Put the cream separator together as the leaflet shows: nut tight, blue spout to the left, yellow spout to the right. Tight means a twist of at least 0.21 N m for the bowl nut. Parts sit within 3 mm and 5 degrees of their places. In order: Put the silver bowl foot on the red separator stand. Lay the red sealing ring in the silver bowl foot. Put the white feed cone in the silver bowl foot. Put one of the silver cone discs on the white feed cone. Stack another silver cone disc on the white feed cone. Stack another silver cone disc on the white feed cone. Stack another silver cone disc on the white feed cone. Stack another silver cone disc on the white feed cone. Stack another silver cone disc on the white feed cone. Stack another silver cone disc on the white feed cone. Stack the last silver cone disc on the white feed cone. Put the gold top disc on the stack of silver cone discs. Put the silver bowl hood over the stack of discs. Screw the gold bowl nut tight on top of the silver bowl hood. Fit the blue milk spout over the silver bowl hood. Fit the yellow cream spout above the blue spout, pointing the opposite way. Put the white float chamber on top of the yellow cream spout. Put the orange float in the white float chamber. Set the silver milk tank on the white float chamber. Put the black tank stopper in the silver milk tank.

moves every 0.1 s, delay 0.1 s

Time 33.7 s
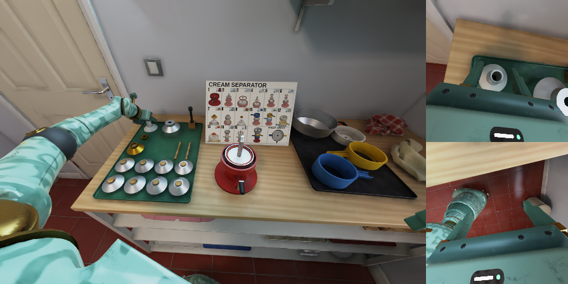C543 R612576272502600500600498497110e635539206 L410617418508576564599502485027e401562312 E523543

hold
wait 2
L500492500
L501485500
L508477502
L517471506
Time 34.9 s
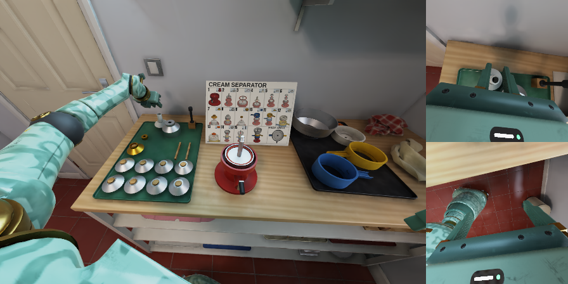C543 R612576272502600500600498497110e635539206 L428594424509576564599502484025e408554319 E523543

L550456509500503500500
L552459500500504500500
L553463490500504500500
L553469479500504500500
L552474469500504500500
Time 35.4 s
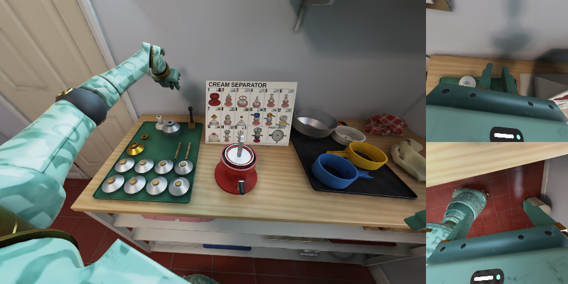C543 R612576272502600500600498497110e635539206 L455572426514576563597502477022e423543326 E523543

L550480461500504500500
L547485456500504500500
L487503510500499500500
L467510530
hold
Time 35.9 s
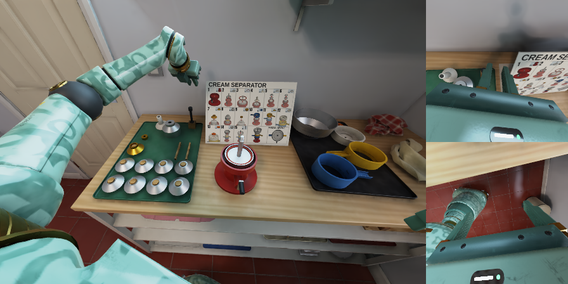C543 R612576272501600500600499497110e634540207 L473563415515576564596503473022e422541327 E523543

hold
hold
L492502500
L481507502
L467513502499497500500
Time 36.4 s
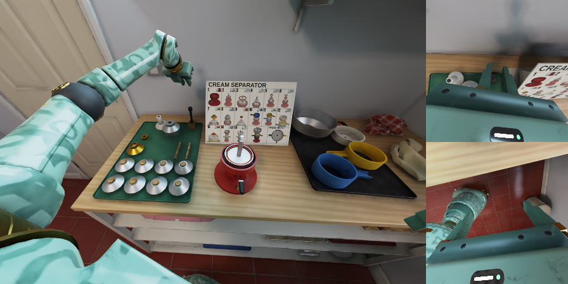C543 R612576272501600500600499497110e635539207 L468565419515576563596503474022e421541326 E523543

L455519501497493500538
L446528501496490500500
L443537502495488500500
L446545502495488500500
L453550500495488500500
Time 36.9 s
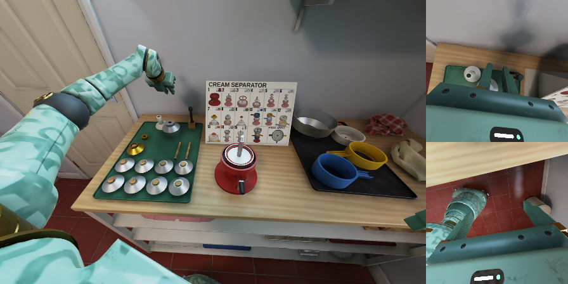C543 R612576272502600500600498497110e635539206 L444578420507580560599501487022e412546322 E523543

L461550499496491500500
L469545500498494500500
L482534500
L493522499
L499510499
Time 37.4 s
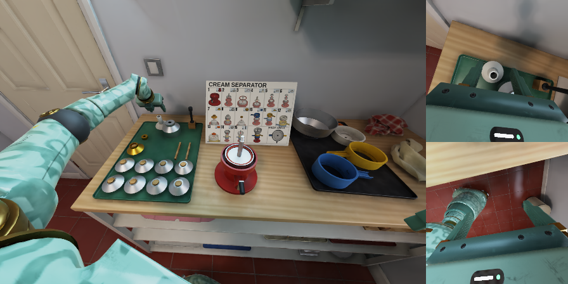C543 R612576272502600500600498497110e635539206 L425603420499583556600501501060e409555319 E523543

hold
hold
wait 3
L499499499
hold
hold
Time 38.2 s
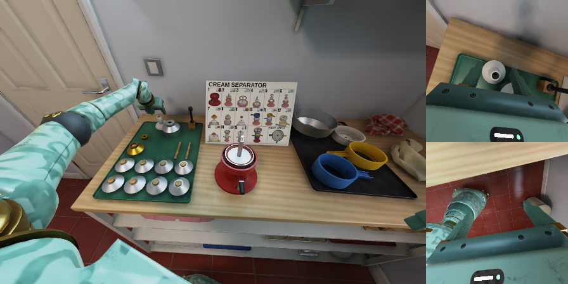C543 R612576272502600500600498497110e635539206 L424605420499583556600501501060e409556319 E523543

hold
L500501500
L500503500
L501505500
L501505500
L500505500
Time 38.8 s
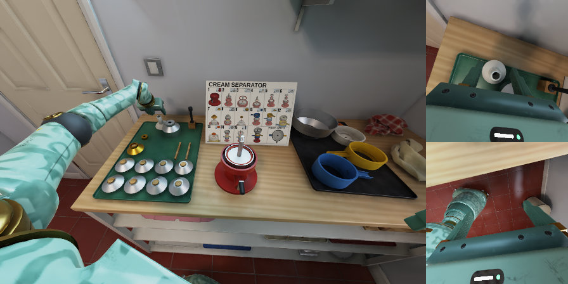C543 R612576272502600500600498497110e635539206 L425607420499583556600501501060e410557319 E523543

L500505500
L501505500
L501505500
L500505500
L500505500
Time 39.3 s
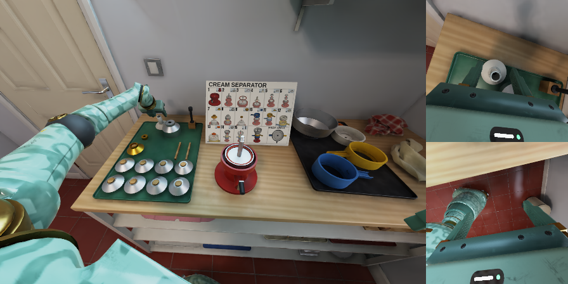C543 R612576272502600500600498497110e635539206 L425610420499583556600501501060e411558319 E523543

L500505499
L500505499
L500505500
L500506500
L500506499
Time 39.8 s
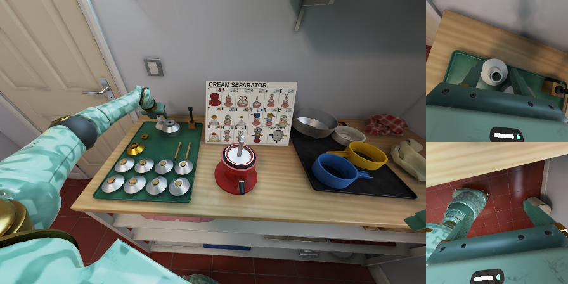C543 R612576272502600500600498497110e635539206 L425613420499583556600501501060e412559319 E523543

L500505499
L500505500
hold
hold
hold
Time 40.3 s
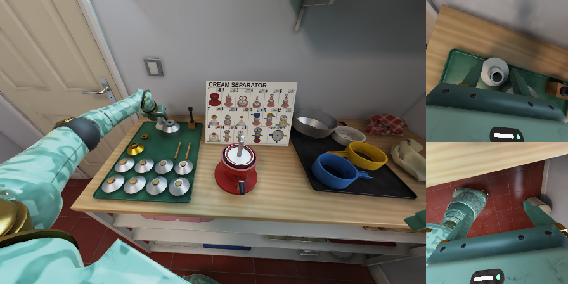C543 R612576272502600500600498497110e635539206 L425616420499583556600501501060e413561319 E523543

hold
L500500499500499500462
hold
hold
hold
hold
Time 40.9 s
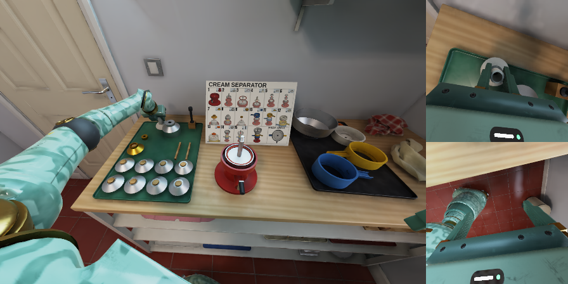C543 R612576272502600500600498497110e635539206 L425616420498583556600501502025e412561319 E523543

hold
L500492500
L500483500
L500471499
L501461497
L504449492500499500500
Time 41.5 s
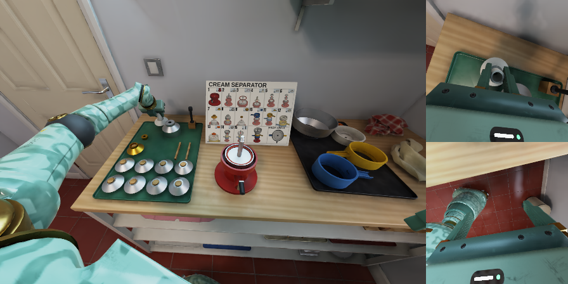C543 R612576272502600500600498497110e635539206 L425607420498583556600501502025e411558319 E523543

L507441485499496500500
L512440476498491499500
L516444468498487499500
L520451461498484500500
L523458455497482500500
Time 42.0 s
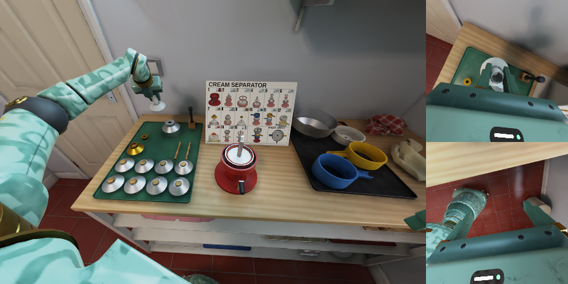C543 R612576272502600500600498497110e635539206 L432577408491584554599500517025e403545317 E523543

L526463450497481499500e499472499
L529468447497481499500e502465499
Re500500500 L530474444497481499500e505461499
L530478442497481499500e509460498
L531481441497481499500e514458498
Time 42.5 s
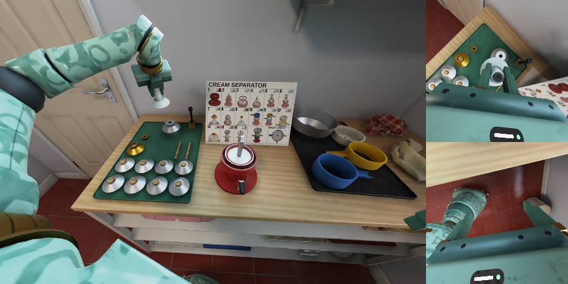C543 R612576272502600500600498497110e635540207 L447560380475586545587500549025e402529315 E523543

L533483440497481499500e520457498
L533485439497481499500e525457497
L533486440497481499500e528463498
L535487441497481499500e533469500
L538488444497481498500e538475502
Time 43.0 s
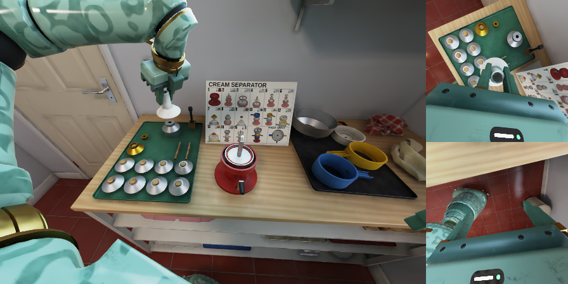C543 R612576272502600500600498497110e635539207 L465552348464588531565500576025e412508314 E523543

L542490447497481498500e542479503
L545493450498482498500e547486505
L548498458498483498500e550490504
L548502470498485498500
L545507485499488498500
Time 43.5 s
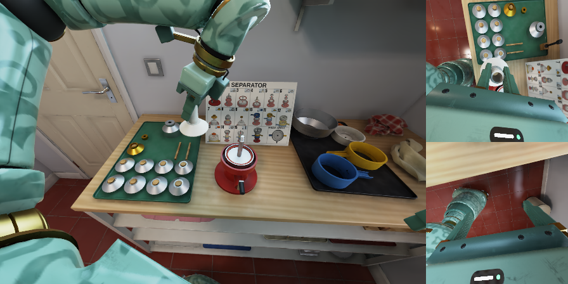C543 R612576272502600500600498497110e635540207 L489548323458590516537501593025e436498316 E523543

L542512499499491499500
L543516514499493499500
L545520524499495499500
L543522527
L537522526
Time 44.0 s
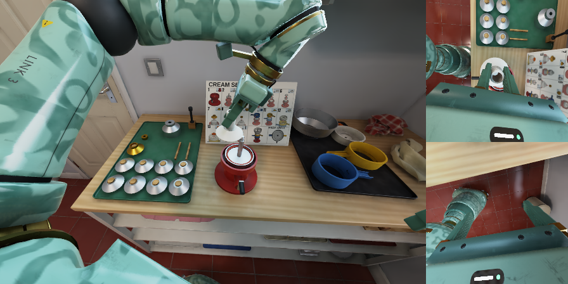C543 R612576272502600500600498497110e635540207 L512556328457590508524502597025e460503318 E523543

L526519518
L515517510
L506517504
L502516502
L500509501
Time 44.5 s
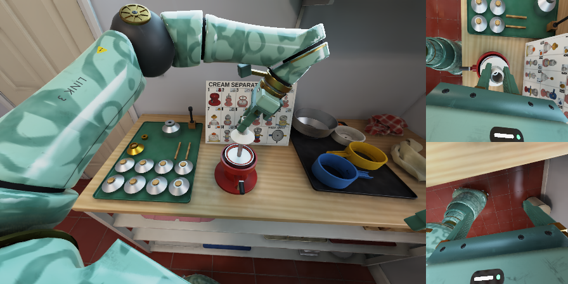C543 R612576272502600500600498497110e635540207 L522566335458590508524502597025e473511317 E523543

L500503500
L500500499501500499500
L500499499
hold
hold
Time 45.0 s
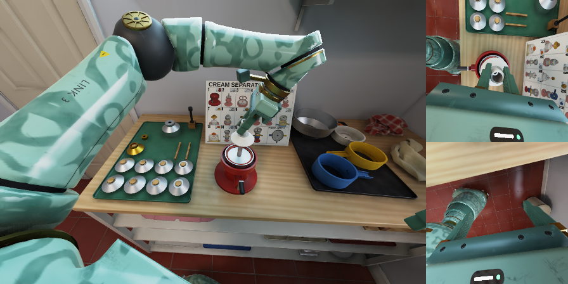C543 R612576272502600500600498497110e635540206 L522568335459591509524501597025e473513318 E523543

L499500498
L499502497
L499508498
L500516500
L500525500
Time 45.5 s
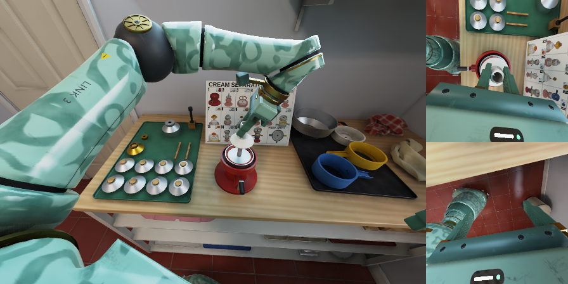C543 R612576272502600500600498497110e635540207 L522570335459591509524501597025e472514319 E523543

L499531499
L499531499
L499527499
L500520499
L500512499
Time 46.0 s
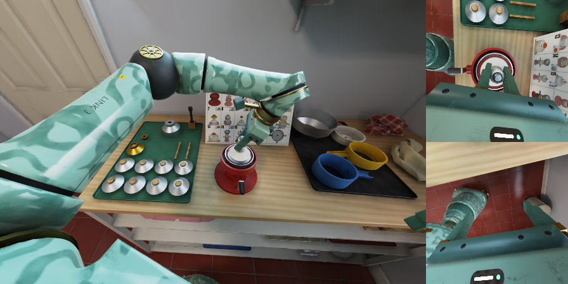C543 R612576272502600500600498497110e635540206 L522586335458590509524501597025e473524322 E523543

L500505499
hold
hold
hold
L500499500500500500520
hold
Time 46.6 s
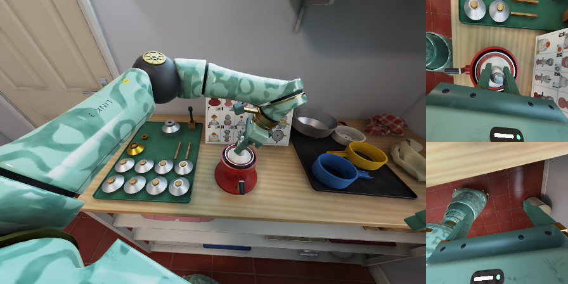C543 R612576272502600500600498497110e635540206 L522588335458590509524501597025e473526322 E523543

hold
L499500499
L499497499500500500525
L499491500
L491489501
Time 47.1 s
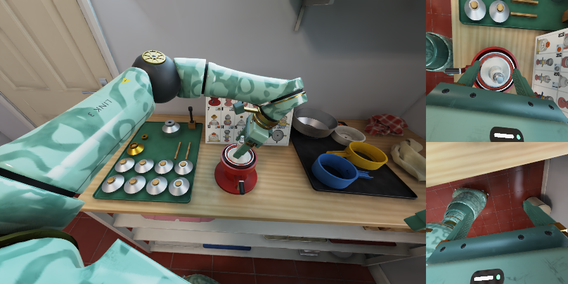C543 R612576272502600500600498497110e635540206 L522587335458590509524501597070e473526322 E523543

L479491503
L463494507499501499500
L447495510499503497500
L437497512498506494500
L434501512497508492500
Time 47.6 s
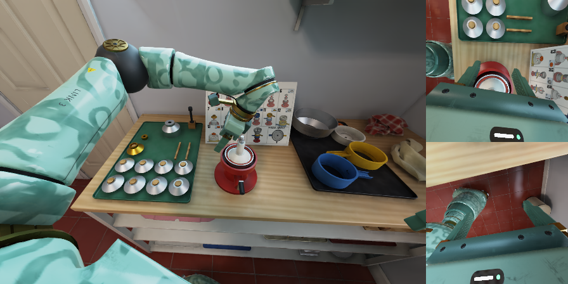C543 R612576272501600500600499497110e635540206 L500583339464593510529501596070e448522327 E523543

L433507509497509492522
L433512507497509492500
L433515505496509492500
L433518503496509492500
L434520502496509492500
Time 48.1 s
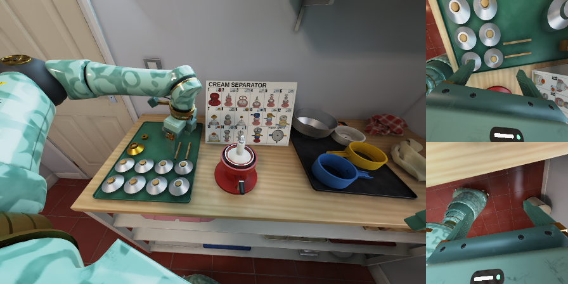C543 R612576272501600500600499497110e635540206 L467589343479597509544501590092e412527321 E523543

L435521502495509493500
L435521501495509493500
L435521501495509493500
L436522502495508493500
L435524502496507495500
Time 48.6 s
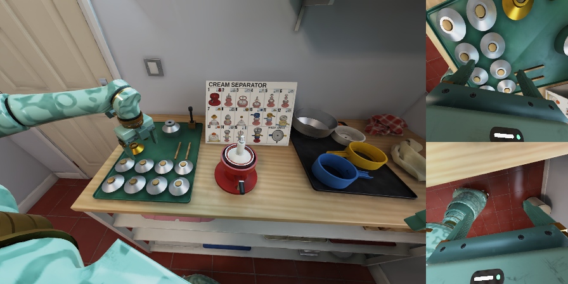C543 R612576272501600500600499497110e635540206 L432601344495600502559501581092e382538297 E523543

L441524502498504497500
L452523501
L467519501
L483516500
L494511500
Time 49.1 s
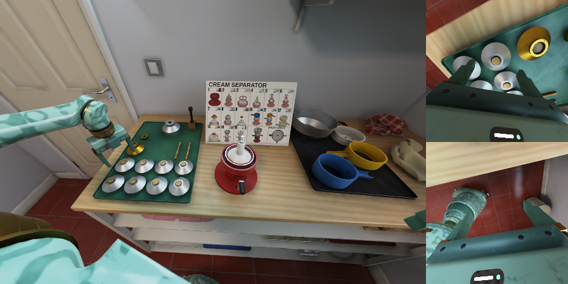C543 R612576272502600500600498497110e635540206 L406613344500600499563500578092e373543282 E523543

hold
hold
hold
L500504500
L500509500500501500500
L499515499
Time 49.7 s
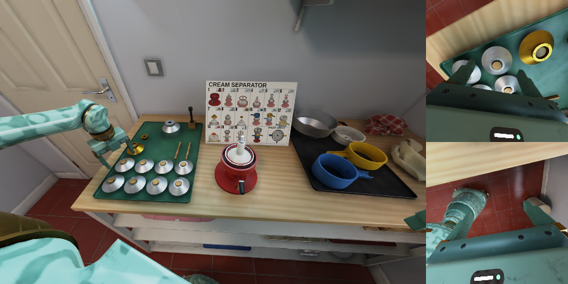C543 R612576272502600500600498497110e635540207 L405615344500600500563501578092e373543282 E523543

L499518499500500500500
L500515500
L500510500500500500478
L500505500
hold
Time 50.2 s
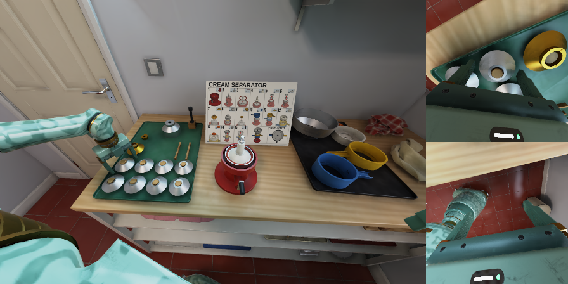C543 R612576272502600500600498497110e635540206 L405623344499600499563501578090e374544285 E523543

hold
L500499500
L500493500
L501484500
L506470499
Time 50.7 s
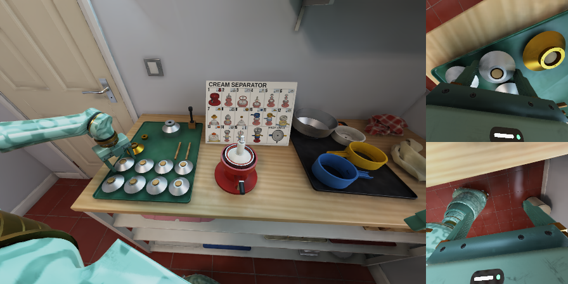C543 R612576272502600500600498497110e635540206 L405622344500600500563501577076e374544284 E523543

L514458500
L526452501500499500500
L538452503500498500500
L548455503499497500500
L555458503499497500500
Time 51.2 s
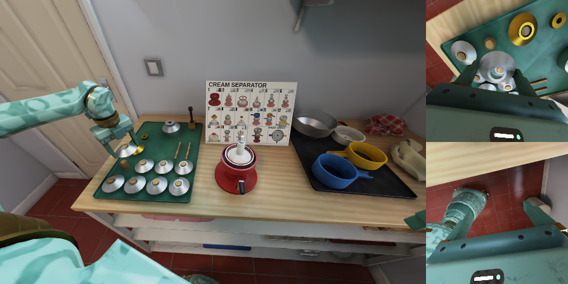C543 R612576272502600500600498497110e635540207 L418599345500600500561500579076e375542286 E523543

Re500500501 L558462503499497500500e524482536
L559465503500497500500e529479537
L559467503500497500500e533479537
L560470501500497499500e538479534
L561472499500497499500
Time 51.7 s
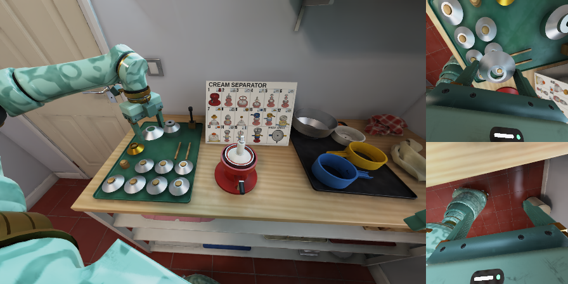C543 R612576272502600500600498497110e635540207 L453578347499600500556501583076e393530309 E523543

L562476497500497499500
L563481494500497499500
L565485493500497499500
L566490490500497499500
L566494488500497499500
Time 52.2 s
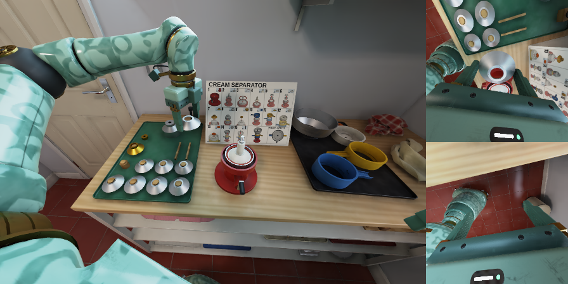C543 R612576272502600500600498497110e635540207 L488568344499600499551501586076e420523323 E523543

L564500485500498499500
L562504483501498499500
L556506484501499499500
L548507486
L533508490
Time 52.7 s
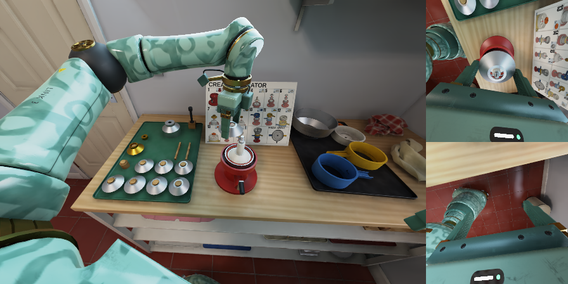C543 R612576272502600500600498497110e635540207 L517570336499600499549501587076e444522327 E523543

L518511494
L507519498
L501526500
L499524500
L499518500
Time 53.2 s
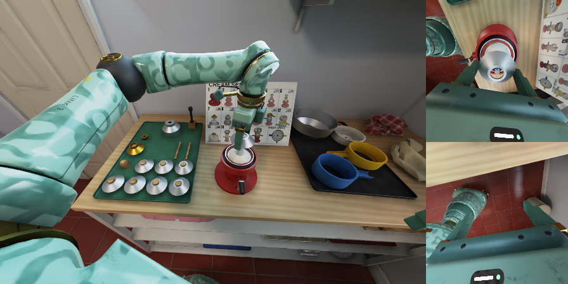C543 R612576272502600500600498497110e635540206 L525579334499600500549501587076e453528328 E523543

L500509500
L500503500
hold
hold
L499505499
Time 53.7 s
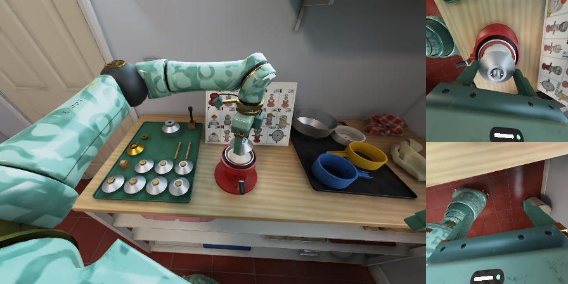C543 R612576272502600500600498497110e635540207 L525583334500600500549500587076e452531328 E523543

L499512499
L499519500
L499522500
L499519499
L500512500500500500514
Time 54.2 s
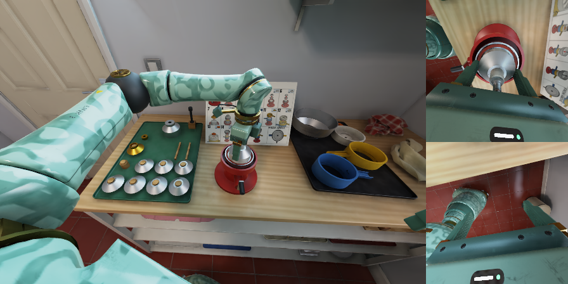C543 R612576272502600500600498497110e635540206 L524592334499600500549501587076e452535329 E523543

L500506500500500500512
hold
hold
L499498500
L499493500
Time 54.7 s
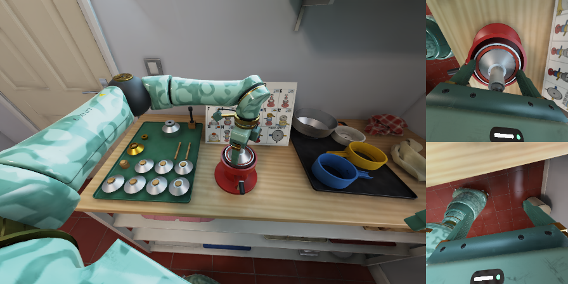C543 R612576272502600500600498497110e635540207 L525594334499600500549501587088e452538329 E523543

L498487499
L490484499
L478483498
L462484498
L448487497500501500500
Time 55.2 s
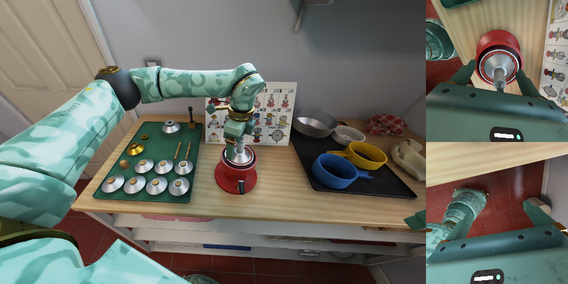C543 R612576272501600500600499497110e635540207 L518587334500600500549500587088e447534329 E523543

L439491496500502500500
L435494495499503501504
L435497494499504501500
L435500494499504501500
L435505494499503501500
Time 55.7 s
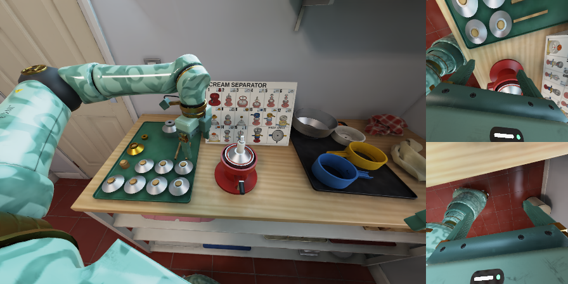C543 R612576272501600500600499497110e635540206 L485583332500600500553500585092e416532323 E523543

L435509493500503501500
L435513493500504501500
L436516493499504501500
L439520492499503501500
L440524491500503501500
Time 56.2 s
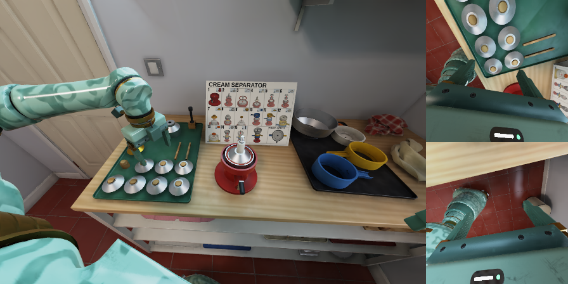C543 R612576272501600500600499497110e635540206 L447591328500600499559500581092e382539297 E523543

L441527491500503501500
L441529491500503501500
L442530491500503501500e480510450
L444530491e485509454
L451526493e491506464
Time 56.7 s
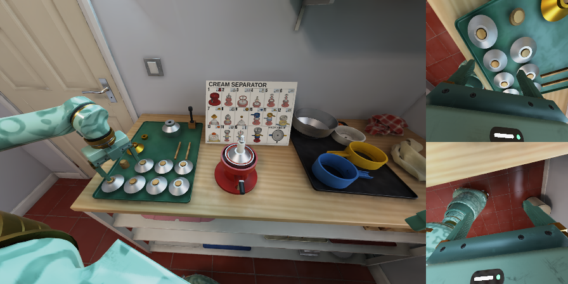C543 R612575272501600500600499497110e635539206 L419605323500600499563500578092e370542274 E523543

L462520495e495503475
L476515496
L489511499
L496506500
hold
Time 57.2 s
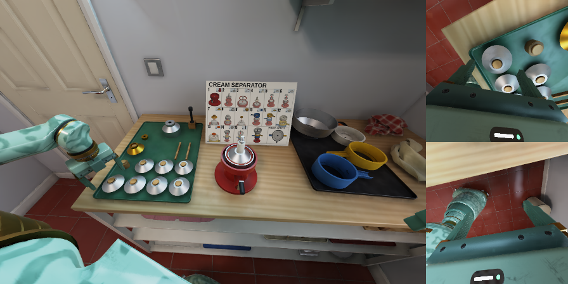C543 R612576272502600500600498497110e635540207 L405615322500600499563501578092e367545262 E523543

hold
hold
L500504500
L500510501
L499515500
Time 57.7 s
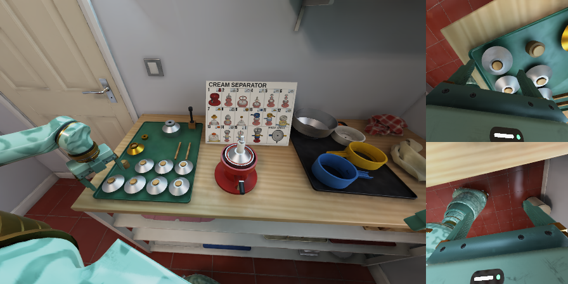C543 R612576272502600500600498497110e635540207 L404617322499600499563501578092e368545263 E523543

L499518500
L499516500
L500510500500500500478
L500505499
L500501499
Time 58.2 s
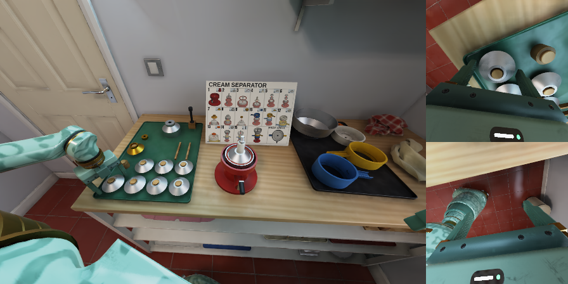C543 R612576272502600500600498497110e635540207 L404624322499600499563501578077e368545265 E523543

hold
L500499500
L500493500500500500493
L501484500500500500504
L504469500
L510457502e500499499
